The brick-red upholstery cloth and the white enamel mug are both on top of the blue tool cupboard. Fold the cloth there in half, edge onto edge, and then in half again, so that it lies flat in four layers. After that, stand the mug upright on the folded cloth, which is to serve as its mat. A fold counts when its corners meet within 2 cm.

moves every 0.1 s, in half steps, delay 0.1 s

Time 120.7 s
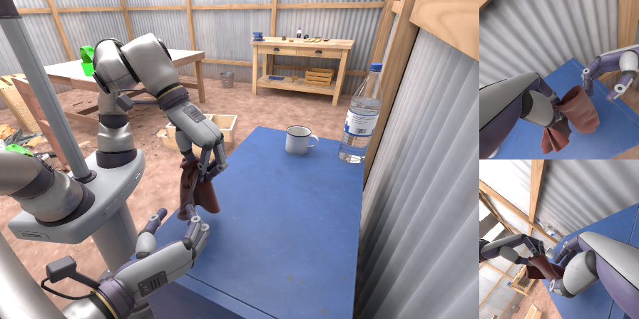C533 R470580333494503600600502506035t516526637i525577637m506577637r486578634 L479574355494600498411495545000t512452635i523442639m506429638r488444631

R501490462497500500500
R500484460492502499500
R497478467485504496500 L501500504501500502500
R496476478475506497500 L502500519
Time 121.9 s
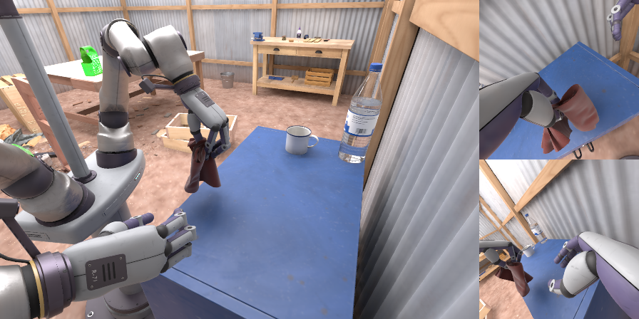C533 R468570321506546588600495495035t516526637i525577637m506577637r486578634 L480574381486599504411486544000t512452635i523442639m505429638r488444631

L503500570505500506500
R500500500499500498500 L501500562505500506500
L501500552505498504500
L501500542504500502500
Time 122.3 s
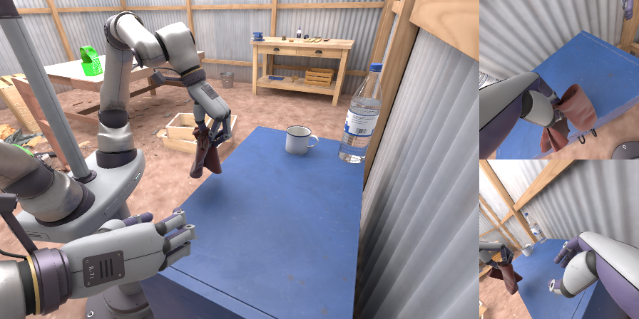C533 R468570321507548588600495495035t516526637i525577637m506577637r486578634 L480574395483598507412481543000t512451635i523442639m505429638r488444631

L501500527502500503500
L501500514
hold
hold
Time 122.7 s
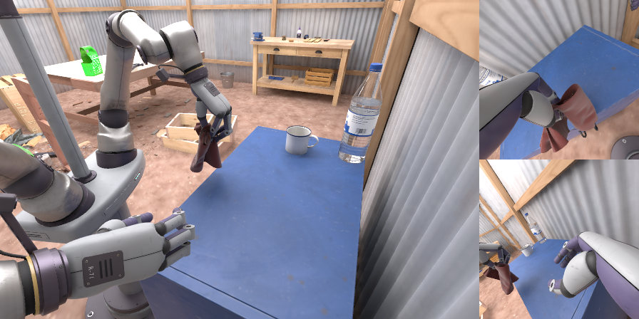C533 R468570321507548588600495495035t516526637i525577637m505577637r486578634 L480574401481598509412479543000t512451635i523442639m505429638r488444631

hold
hold
hold
hold
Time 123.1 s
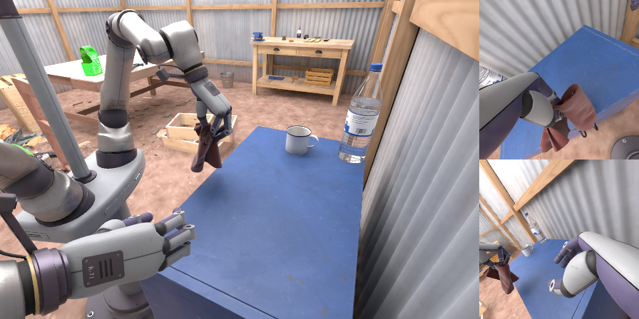C533 R468570321507548588600495495035t516526637i525577637m506577637r486578634 L480574400481598509412479543000t512451635i523442639m505429638r488444631

hold
hold
hold
hold
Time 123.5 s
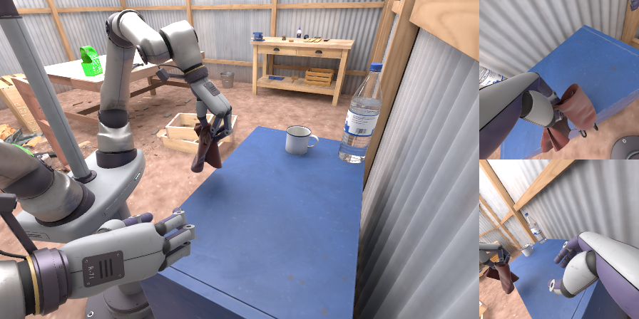C533 R468570321507548588600495495035t516526637i525577637m505577637r486578634 L480574400481598509412479543000t512451635i523442639m505429638r488444631

hold
hold
hold
L511508494
L522518489
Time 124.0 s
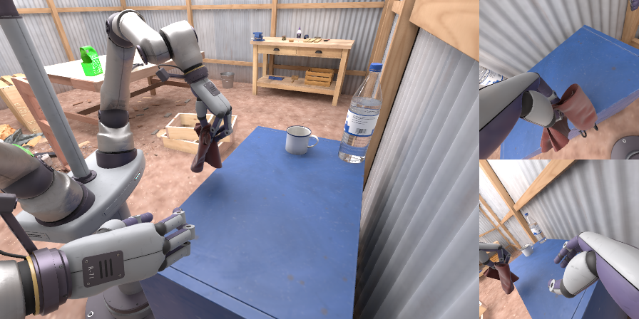C533 R468570321507548588600495495035t516526637i525577637m506577637r486578634 L480574400481598509412479543000t512451635i523442639m506429638r488444631

L531528484
L537532482
L540540480
L541544479
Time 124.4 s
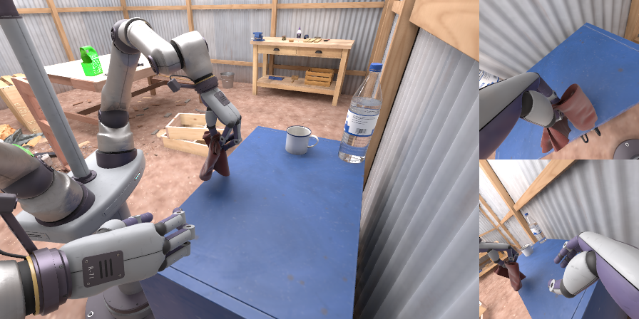C533 R468570321507548588600495495035t516526637i525577637m505577637r486578634 L487581397481598509412479543000t512451635i523442639m505429638r488444631

L543544477
L544544479
L546542478499500498500
L547540477
